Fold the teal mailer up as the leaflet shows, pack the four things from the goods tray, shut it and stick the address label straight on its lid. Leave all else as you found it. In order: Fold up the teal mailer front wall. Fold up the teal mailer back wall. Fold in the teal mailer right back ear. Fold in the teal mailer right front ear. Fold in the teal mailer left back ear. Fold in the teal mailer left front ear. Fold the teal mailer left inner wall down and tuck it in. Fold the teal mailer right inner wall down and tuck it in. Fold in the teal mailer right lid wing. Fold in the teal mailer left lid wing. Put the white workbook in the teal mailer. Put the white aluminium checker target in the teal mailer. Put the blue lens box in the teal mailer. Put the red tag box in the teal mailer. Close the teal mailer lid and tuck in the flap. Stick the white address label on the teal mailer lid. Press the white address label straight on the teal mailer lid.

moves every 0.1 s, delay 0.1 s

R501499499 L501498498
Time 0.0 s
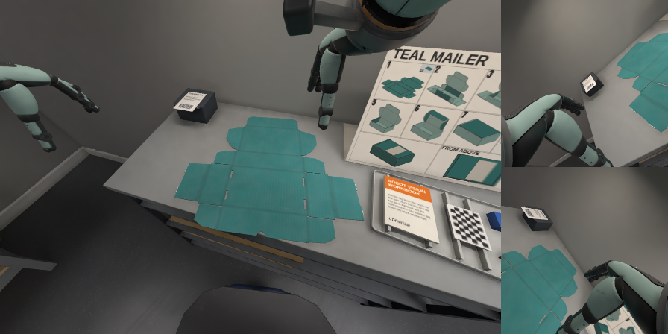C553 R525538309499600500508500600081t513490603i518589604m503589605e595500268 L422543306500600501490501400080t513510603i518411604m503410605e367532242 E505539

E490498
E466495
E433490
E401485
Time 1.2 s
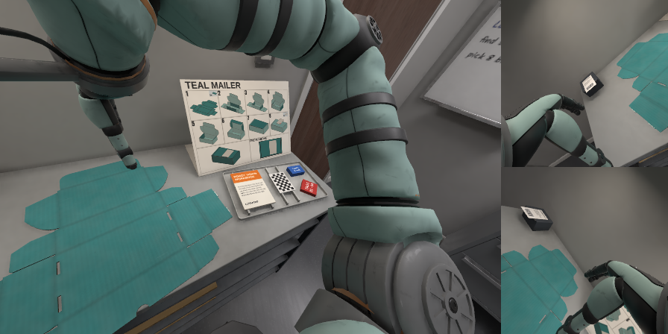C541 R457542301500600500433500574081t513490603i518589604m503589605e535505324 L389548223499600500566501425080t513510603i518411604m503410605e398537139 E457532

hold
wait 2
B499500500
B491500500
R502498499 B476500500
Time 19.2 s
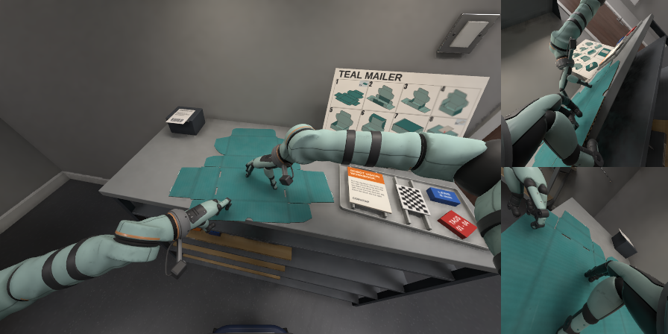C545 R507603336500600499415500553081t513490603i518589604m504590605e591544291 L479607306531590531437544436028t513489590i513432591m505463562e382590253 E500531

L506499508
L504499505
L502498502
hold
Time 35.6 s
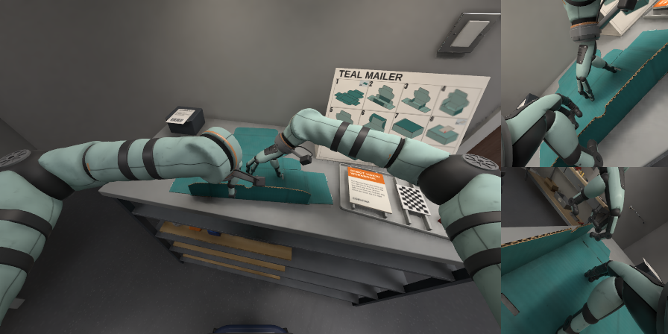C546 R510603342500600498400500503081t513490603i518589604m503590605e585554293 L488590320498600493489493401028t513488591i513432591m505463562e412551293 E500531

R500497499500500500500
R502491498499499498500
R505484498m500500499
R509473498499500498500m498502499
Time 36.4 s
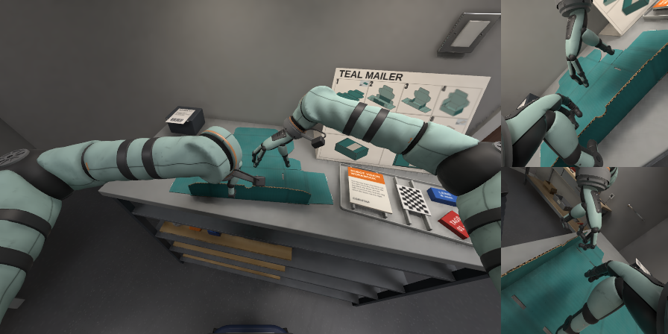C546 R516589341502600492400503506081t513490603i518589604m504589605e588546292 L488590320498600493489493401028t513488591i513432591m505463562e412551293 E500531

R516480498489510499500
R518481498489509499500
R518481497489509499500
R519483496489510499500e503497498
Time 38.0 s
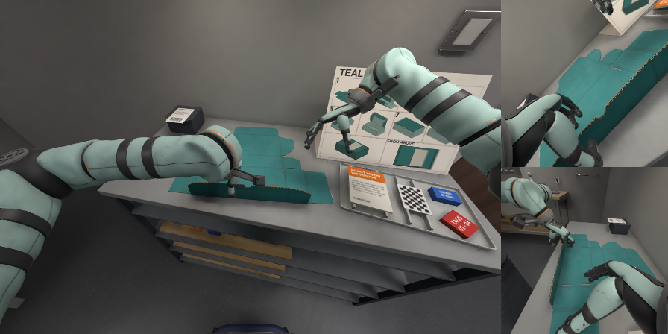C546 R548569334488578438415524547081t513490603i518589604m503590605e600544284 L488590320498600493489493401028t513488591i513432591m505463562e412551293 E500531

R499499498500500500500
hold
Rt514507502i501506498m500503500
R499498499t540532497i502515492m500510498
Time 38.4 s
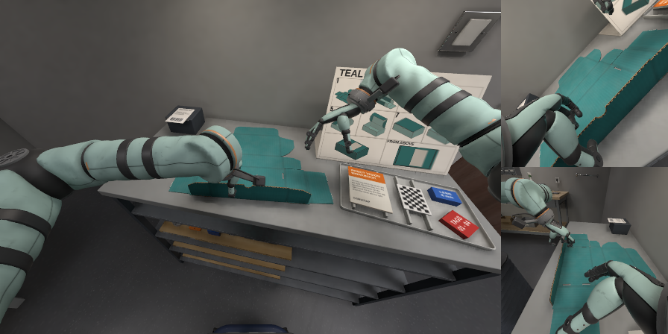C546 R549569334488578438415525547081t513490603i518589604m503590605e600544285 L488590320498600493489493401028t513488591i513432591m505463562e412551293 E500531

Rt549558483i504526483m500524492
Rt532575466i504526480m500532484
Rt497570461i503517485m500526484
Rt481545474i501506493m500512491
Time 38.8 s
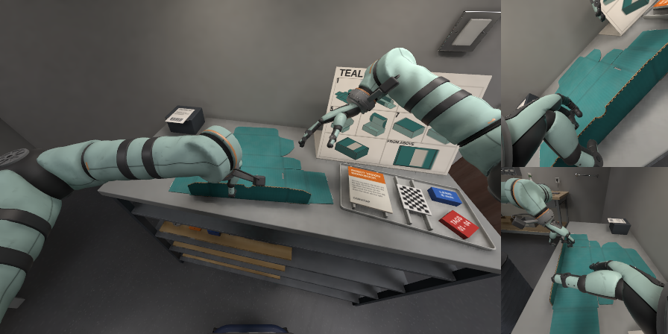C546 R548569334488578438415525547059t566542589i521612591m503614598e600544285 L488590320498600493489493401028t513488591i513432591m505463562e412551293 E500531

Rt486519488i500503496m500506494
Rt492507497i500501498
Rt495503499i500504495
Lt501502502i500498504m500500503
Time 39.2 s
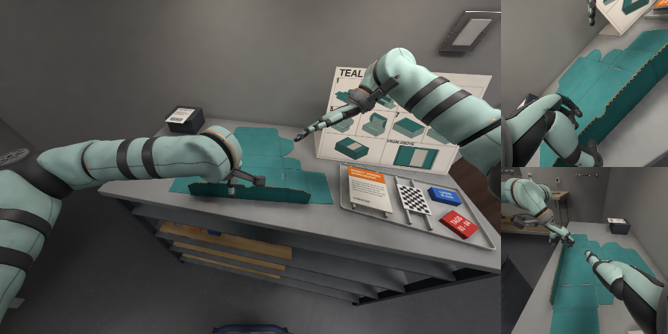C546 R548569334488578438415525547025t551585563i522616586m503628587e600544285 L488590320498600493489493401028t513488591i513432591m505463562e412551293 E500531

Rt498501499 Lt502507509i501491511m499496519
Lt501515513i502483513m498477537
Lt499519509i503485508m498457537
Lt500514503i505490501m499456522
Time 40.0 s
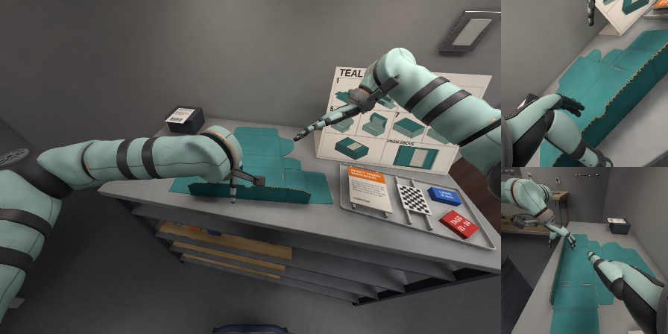C546 R548569334488578438415525547024t547587562i522618585m503629586e600544285 L488590320498600493489493401080t513509603i518411604m503413605e412551293 E500531

hold
hold
hold
L500500498t500495501i500509501m500505500
L501502498501499500500
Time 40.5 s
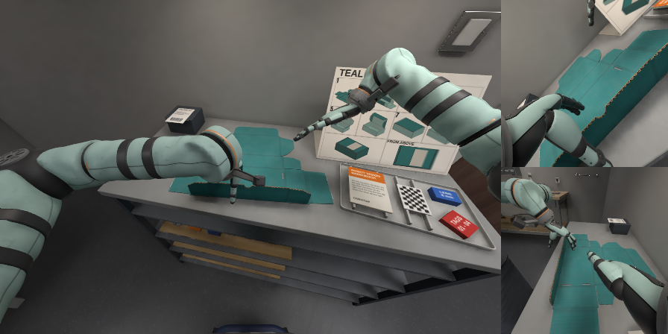C546 R548569334488578438415525547024t547587562i522618584m503629586e600544285 L488590320498600493489493401080t513511603i518411604m503410605e412551293 E500531

L502503498t500495501i500508501m500505500
L502503498501500499500t500493500i500506500m500505500
L502503498502500499500t500494500i500506500m500505500
L502503499t500495500i500505500m500505500
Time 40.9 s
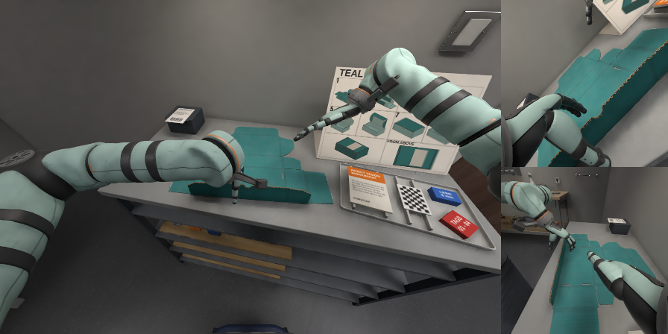C546 R548569334488578438415524547024t547587562i522618584m503629586e600544285 L489592320499600494490494401072t513504604i518422605m503416605e413552293 E500531

L501501499t500494500i500506500m500505500
Lt500494500i500506500m500505500
Ri501500500 Lt500494500i500505500m500505500
Lt500495500i500505500m500505500
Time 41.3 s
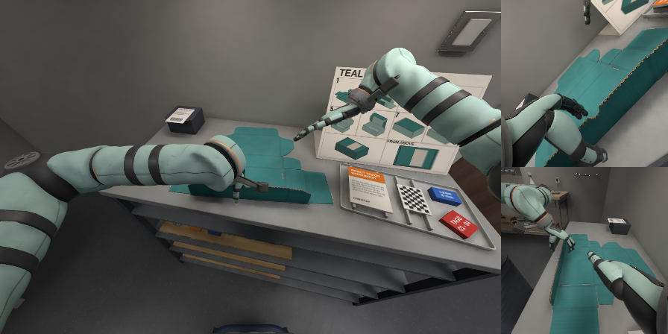C546 R548569334488578438415525547024t547587562i522618584m503629586e600544285 L490593320499600495490495401058t513497604i518429605m503423605e413553293 E500531

Lt500495500i500505500m500505500
Ri500500499 Lt500495500i500505500m500505500
Lt500495500i500505500m500505500
Lt500495500i500505500m500505500
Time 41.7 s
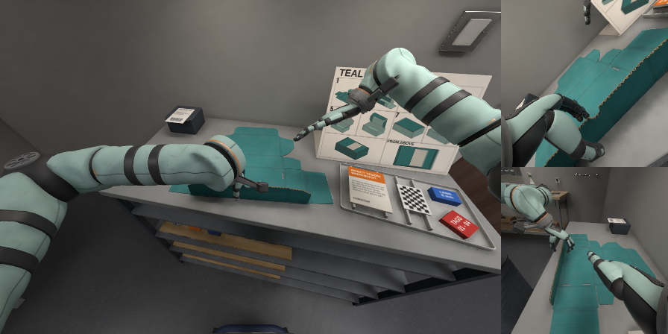C546 R549569334488578438415525547024t547587562i523617586m503629586e600544285 L490593320499600495490495401046t513491604i518435605m503429605e413553293 E500531

Ri500504495 Lt500496500i500505500m500505500
Lt500496500i500505500m500505500
Lt500496500i500505500m500505500
Lt500496500i500505500m500505500
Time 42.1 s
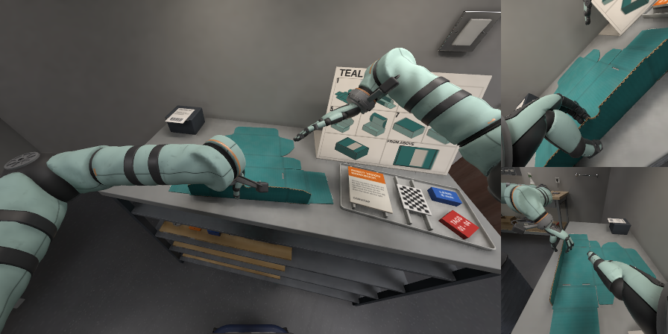C546 R548569334488578438415525547024t547587562i522617586m503629586e600544285 L490593320499600495490495401035t513486604i518441605m503435605e413553293 E500531

Lt500496500i500505500m500505500
Lt500496500i500505500m500505500
Lt500496500i500505500m500505500
Lt500496500i500505500m500505500
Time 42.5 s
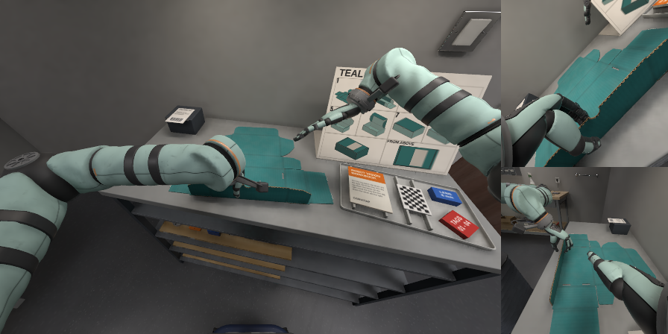C546 R548569334488578438415525547024t547587562i522618585m503629586e600544285 L490593320499600495490495401024t513481604i518447605m503441605e413553293 E500531

Lt500495500i500505500m500505500
Lt500495500i500505500m500505500
L499498498t500495500i500506500m500505500
Lt500495500i500505500m500505500
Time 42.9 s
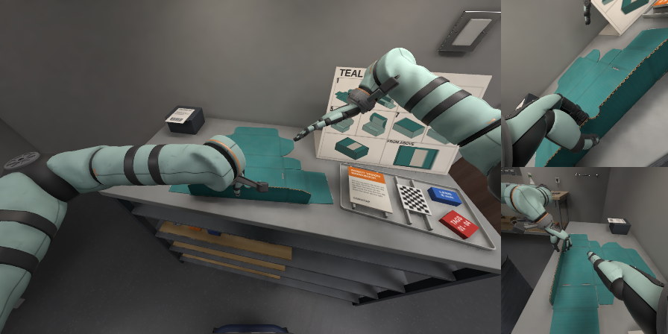C546 R548569334488578438415525547024t547587562i522618585m503629586e600544285 L490593320499600495490495401013t513476605i518453606m503447605e413553293 E500531

L499498498t500495500m500505500
Lt500495500m500505500
Lt500495500m500505500
Lt500498500i500504499m500501500
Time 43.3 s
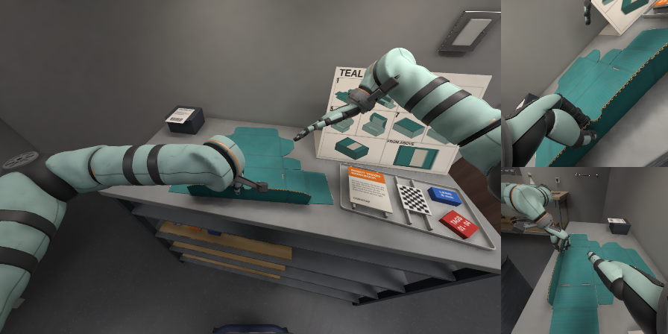C546 R548569334488578438415525547024t547587562i522618584m503629586e600544285 L490593319499600495490495401003t513471605i518457606m503453605e413553293 E500531

Lt500492497i499508497m500501499
Lt501485494i498513495m500503498
Lt502481492i498515493m500505497
hold
Li499516493
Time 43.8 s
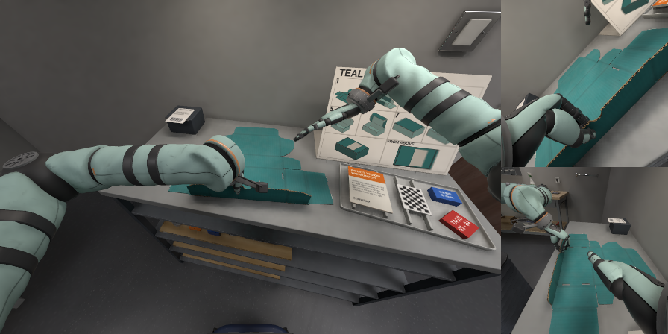C546 R548569334488578438415525547024t547587562i522618584m503629586e600544285 L490593319499600495490495401000t512468604i516458605m503457604e413553293 E500531

L499497498
Ri500499500 L499493498499500500500
L498489497497501500500
L496486496496501500500
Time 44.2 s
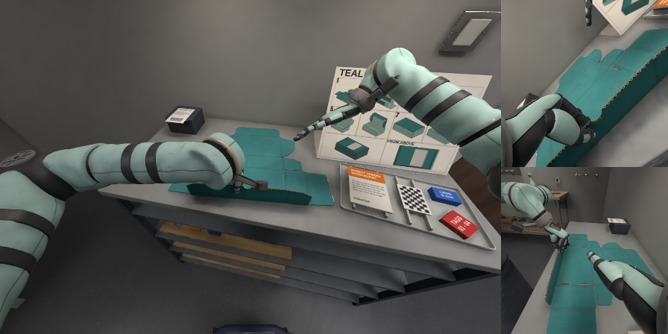C546 R549569334488578438415525547023t547587562i522617586m503629586e600544285 L490591319499600494490494401000t513469604i518459605m503457604e413552293 E500531

Ri500504495 L495485494496501500500
L495485492497502501500
L495486491497502501500
L494487490496501500500
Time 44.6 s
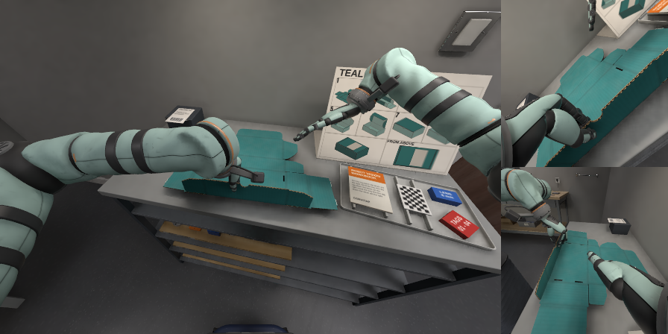C546 R549569334488578438415525547024t547587562i522617585m503629586e600544285 L488585316498599489488489401000t513469604i518459605m503457604e411547293 E500531

L493488489496501500500
L494489489497502501500
L494488489497502501500
L494488488496502501500
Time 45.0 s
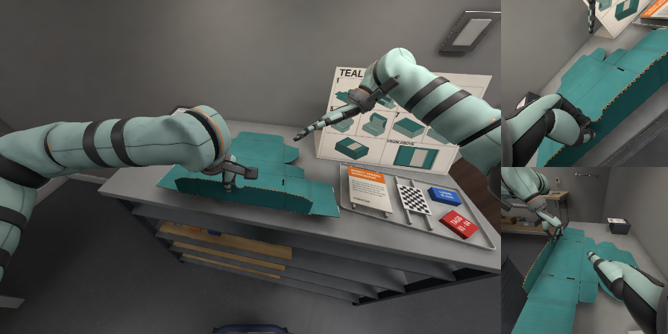C546 R549569334488578438415525547024t547587562i522618585m503629586e600544285 L485581312497599484486484402000t513469604i518459605m503457604e409542291 E500531

L493489488497502500500
L493489489497502500500
L494489489496502501500
L494488490496502501500
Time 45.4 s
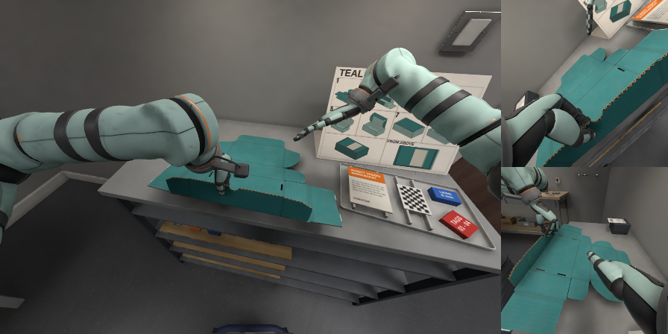C546 R549569334488578438415525547024t547587562i522618585m503629586e600544285 L482576307496598479483479404000t513469604i518459605m503457604e406538290 E500531

L495487491497502501500
L496488492497501501500
L497489494497501500500t503481492i497514494
L497490496497501500500e499500499
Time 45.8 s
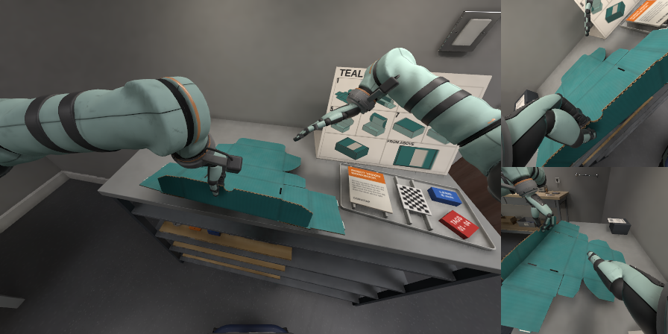C546 R549569334488578438415525547024t547587562i522618584m503629586e600544285 L480572303494597474481474405000t513469604i519459605m503457604e404534288 E500531

L498493497
L499496498499500500500
hold
hold
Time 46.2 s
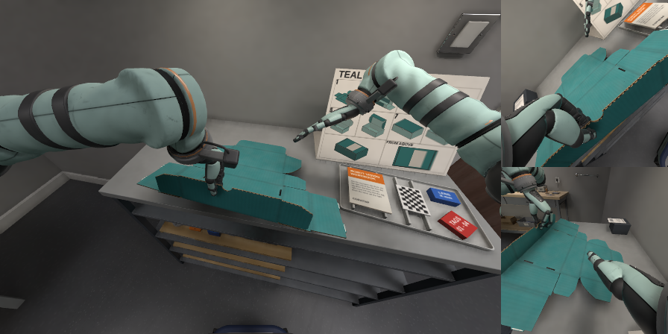C546 R549570335488578438415525547024t547587562i522618584m503629586e600545285 L480570303494596472481471406000t513469604i519460605m503457604e404533288 E500531

hold
Ri501500500
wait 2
Rt507493501i500503496
Rt509489504
Rt524479505
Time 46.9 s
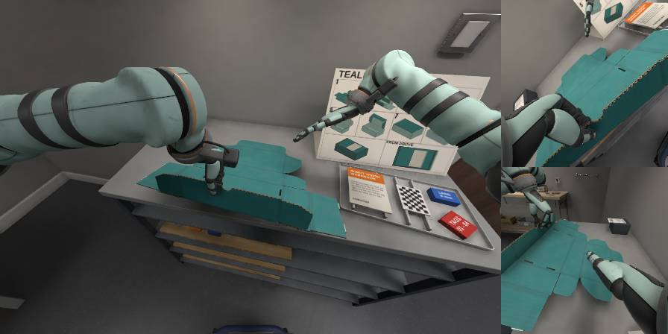C546 R549570334488578438415525547027t550584563i522618585m503629586e600545285 L480570303494596472481471406000t513469604i519460605m503457604e404533288 E500531

Rt532469503
Rt529466501
Rt520461501
Rt508460505
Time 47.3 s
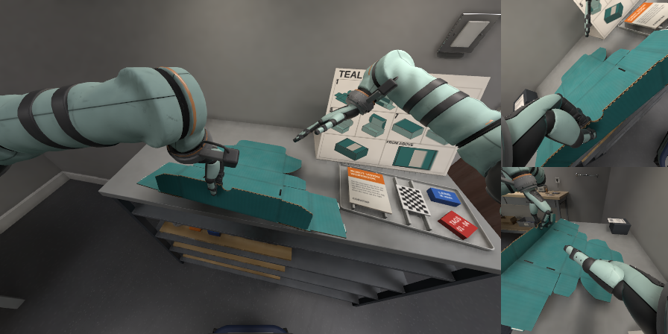C546 R549570335488578438415525547060t583551567i522618584m503629586e600545285 L480570303494596472481471406000t513469604i519460605m503457604e404533288 E500531

Rt498460509
Rt492463508
Rt489467505
Rt488470501
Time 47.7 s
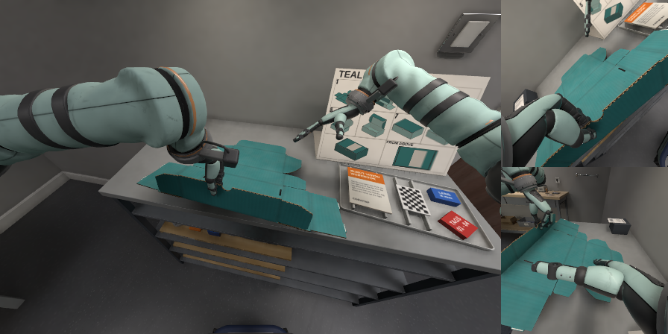C546 R549570335488578438415525547081t583504577i522618584m503629586e600545285 L480570303494596472481471406000t513469604i519460605m503457604e404533288 E500531

Rt488479502
Rt490487502
hold
R499499498
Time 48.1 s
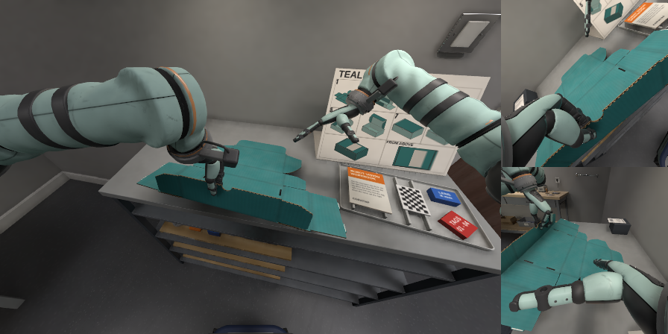C546 R549570335488578438415525547081t569479580i522619584m503629586e600545285 L480570303494596472481471406000t513469604i519460605m503457604e404533288 E500531

R498499498
hold
hold
hold
R504499493498502502500e504510498
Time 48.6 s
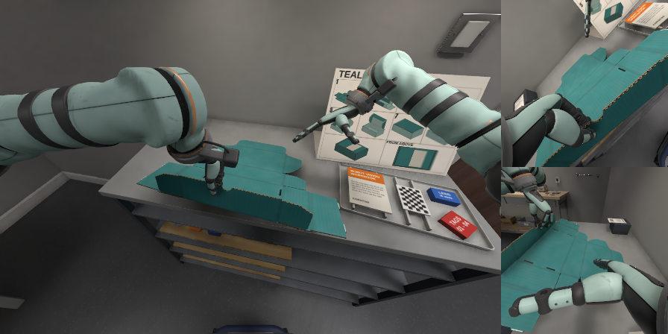C546 R548570334488578438415525547081t568478581i522619584m503629586e600545285 L480570303494596472481471406000t513469604i519460605m503457604e404533288 E500531

R510501488496505504500e511519493 L499498499500499500500
R513505485494507507500e514526489 L500496499500497500500
R514507483492508508500e514530486 L500495499500497500500t504480492i497514493m501503499
R513510483491508508500e513531485 L499496498500497500500
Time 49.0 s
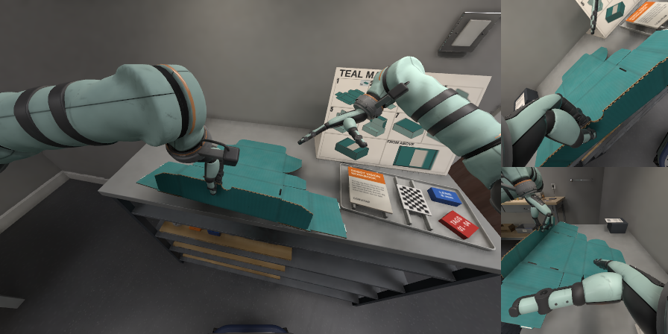C546 R551571330479573435417522551081t568478581i522619584m503629586e605551281 L480570303495596472483471406000t513469604i519460605m503457604e404532287 E500531

R511513484491508509500e512529484 L499497499500497500500
R508515485491509509500 L499497500500497500500
R506517487491509508500 L499496499500497500500
R505519488491508508500e508522484 L499496499500497500500
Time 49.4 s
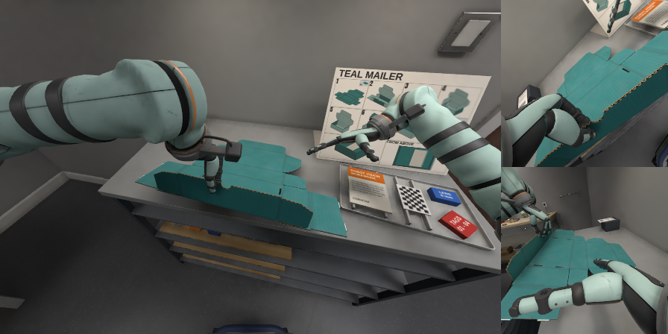C546 R556577323461561431422519560081t568478581i522619584m503629586e612564272 L479569303496596471487471405000t513469604i517459605m504456605e404531287 E500531

R504520489492508509500 L499497499500497500500
R502523491492507509500 L499497499500497500500
R499525492491506508500 L498497499500497500500i499513494
R496525494492504506500e495523492 L498497499500497500500
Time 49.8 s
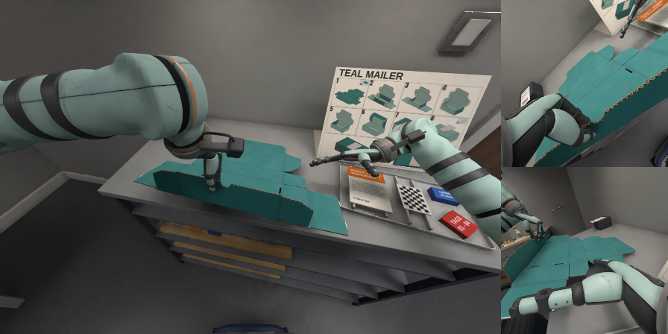C546 R557586319446545429427517567081t568478581i522619583m503629586e616573264 L479567303497596471491471405000t512468604i517459605m504456605e404529287 E500531

R495523495494503505500e490525495 L499497499500498500500
R495519496496502504500 L499497499500498500500
R496514497498501503500e491516499
R498507498 L499498499
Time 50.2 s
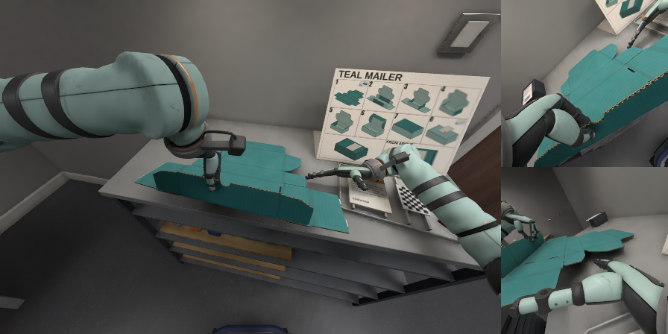C546 R555597317438533429429517569081t568478581i522619583m503629586e614583261 L479567303498596471495471404000t512468604i517459605m504455605e405528287 E500531

R498501499499500500500
hold
R499498499 Lm500506497
R499498498
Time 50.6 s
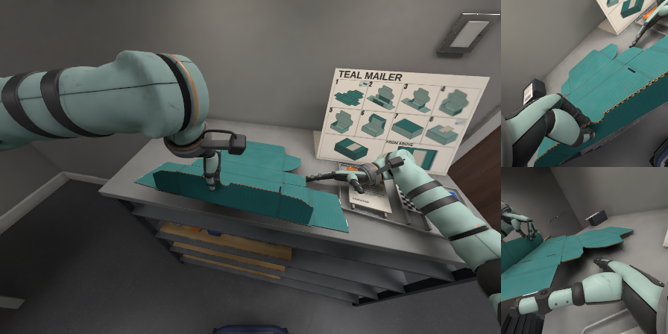C546 R555599317438531428430518569081t568478581i522620583m503629586e613585261 L479567303498596471495471404000t512468604i517459605m504455605e405528287 E500531

R494499496501501500500
R488499494501502500500
R482500494500503500500
R477500495500503500500
